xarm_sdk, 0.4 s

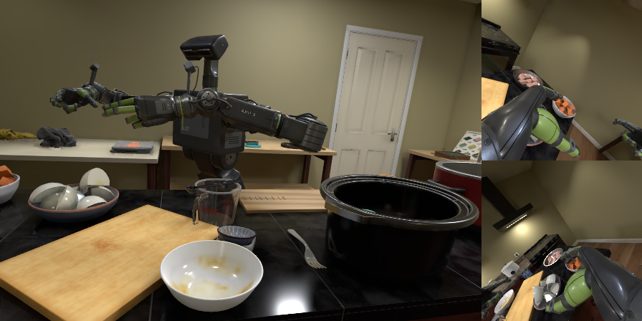R 486 -145 255, 20 94 -29, 98 -19 5, 88, tips 15 -5 124, 24 98 125, 6 98 125, -10 40 66, -21 39 59. L 488 144 257, 20 -94 -29, -98 -19 -5, 96, tips 15 12 123, 23 -101 126, 6 -106 125, -9 -40 66, -21 -39 60. Base. Camera 917 871 325, -78 -59 -22, -62 78 8
right.set_servo_cartesian([486.4, -145.4, 254.5, 171.0, -72.8, 87.5])
right.set_gripper_position(782)
right.move_thumb(14.5, -5.0, 124.0)
right.move_index(23.9, 98.2, 125.3)
right.move_middle(6.2, 98.5, 125.3)
right.move_ring(-10.1, 40.4, 65.9)
right.move_little(-21.0, 38.8, 59.3)
left.set_servo_cartesian([487.6, 144.5, 257.3, -171.1, -72.6, -87.5])
left.set_gripper_position(850)
left.move_thumb(14.8, 12.4, 122.9)
left.move_index(23.3, -101.4, 125.7)
left.move_middle(6.4, -106.3, 125.1)
left.move_ring(-9.5, -40.2, 66.2)
left.move_little(-20.9, -39.2, 59.5)
base.move(0.0, 0.0, 0.0)

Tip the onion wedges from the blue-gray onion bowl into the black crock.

right.set_servo_cartesian([485.9, -144.7, 254.8, 171.0, -72.7, 87.4])
right.set_gripper_position(781)
right.move_thumb(14.2, -4.9, 124.0)
right.move_middle(6.2, 98.3, 125.3)
right.move_ring(-10.1, 40.4, 65.3)
right.move_little(-20.6, 38.9, 59.5)
left.set_servo_cartesian([487.0, 145.4, 257.5, -171.1, -72.7, -87.5])
left.move_thumb(14.9, 12.6, 123.2)
left.move_index(23.7, -105.7, 123.9)
left.move_middle(6.3, -106.4, 125.1)
left.move_little(-20.7, -39.2, 59.7)
base.move(11.7, -20.3, -6.2)
